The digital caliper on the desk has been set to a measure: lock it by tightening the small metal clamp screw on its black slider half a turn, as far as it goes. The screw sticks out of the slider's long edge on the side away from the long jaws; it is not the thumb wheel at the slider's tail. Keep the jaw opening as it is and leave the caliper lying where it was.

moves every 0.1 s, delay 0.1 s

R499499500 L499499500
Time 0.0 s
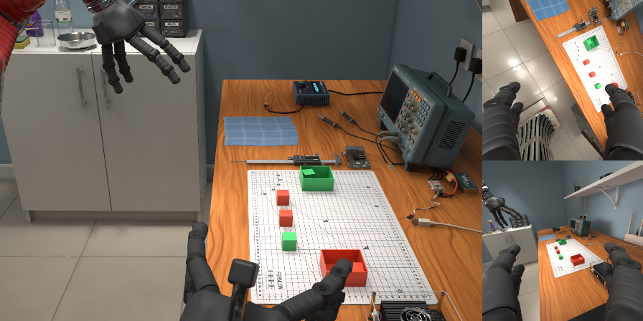C527 R508581347529508595595512470126t518426647i518574647m482574647r482426647e440642293 L460574475540591515581473449126t518574647i518426647m482426647r482574647e376554515

L501499502501501499500
L505501505502502498500
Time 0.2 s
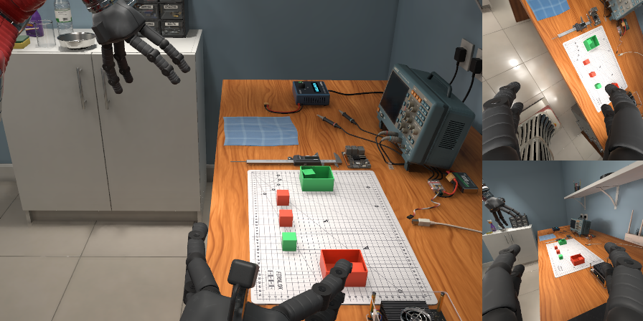C527 R508581347529508595595512470126t518426647i518574647m482574647r482426647e440642293 L460574475540590515581473449126t518574647i518426647m482426647r482574647e376554515

R500498500 L512504511503504495500
R500498500 L518508518505506493500
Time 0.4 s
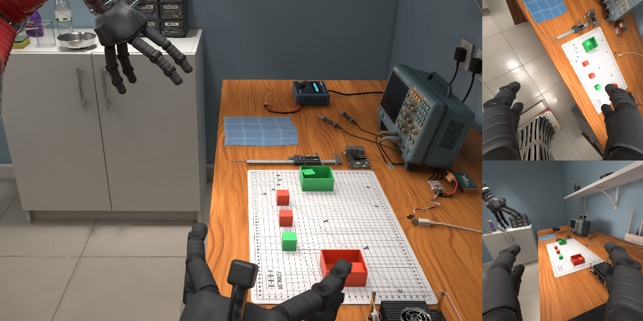C527 R508581347529508595595512470126t518426647i518574647m482574647r482426647e440642293 L462574476542589516580472447126t518574647i518426647m482426647r482574647e375554514

L525513525508508490500
L530516529510510489500
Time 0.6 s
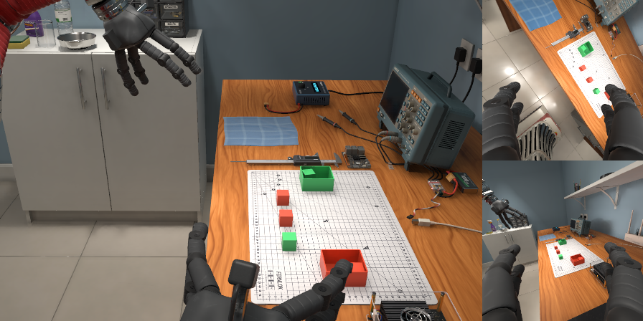C527 R508581347529508595595512470126t518426647i518574647m482574647r482426647e440642293 L468578482550585518573469440126t518574647i518426647m482426647r482574647e370554513

L533518531510510489500
L535519532511510490500
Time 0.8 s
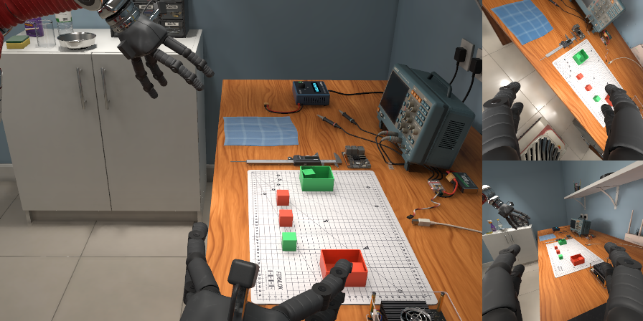C527 R508581347529508595595512470126t518426647i518574647m482574647r482426647e440642293 L474581487556581519568469434126t518574647i518426647m482426647r482574647e368554512

L536519533511510491500
L536520533511510492500
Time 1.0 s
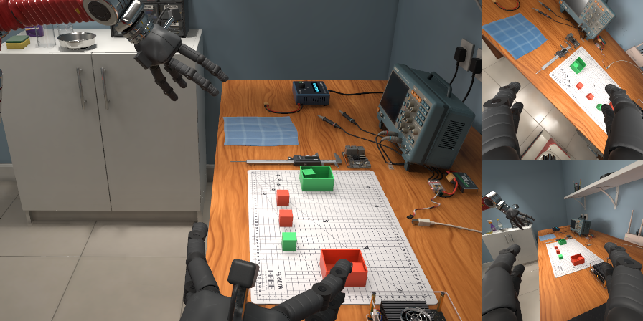C527 R508581347529508595595512470126t518426647i518574647m482574647r482426647e440642293 L482585494563575521561470426126t518574647i518426647m482426647r482574647e367554512

L534520532511509493500
L535520532511509493500
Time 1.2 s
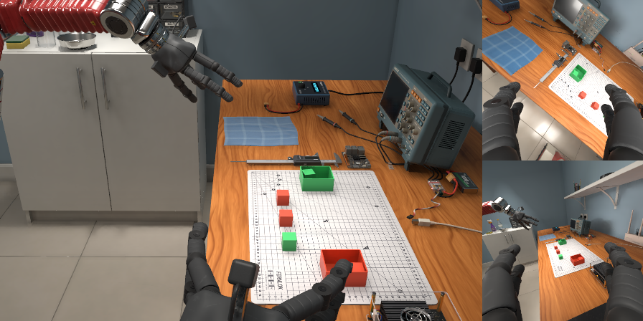C527 R508581347529508595595512470126t518426647i518574647m482574647r482426647e440642293 L490590501568570522554473420126t518574647i518426647m482426647r482574647e369554513

L536520532511509494500
L536520532512508496500
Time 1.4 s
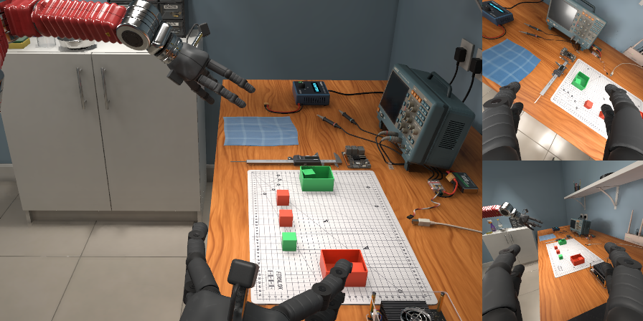C527 R508581347529508595595512470126t518426647i518574647m482574647r482426647e440642293 L498594508573565522547477415126t518574647i518426647m482426647r482574647e373555514

L536522531512508497500
L537524529512509497500
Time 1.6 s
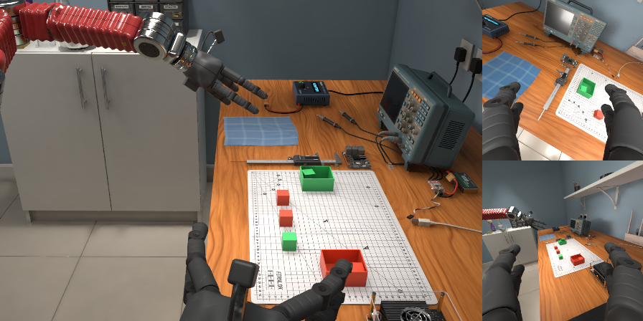C527 R508581347529508595595512470126t518426647i518574647m482574647r482426647e440642293 L506599515575561523541484410126t518574647i518426647m482426647r482574647e378556515

L537526528513509498500
L536528527513509499500
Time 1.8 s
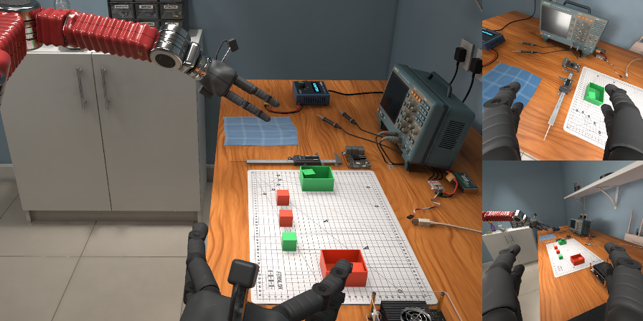C527 R508581347529508595595512470126t518426647i518574647m482574647r482426647e440642293 L514605521578558523534491406126t518574647i518426647m482426647r482574647e384558517

L533529524513509500500
L529529521513509500500
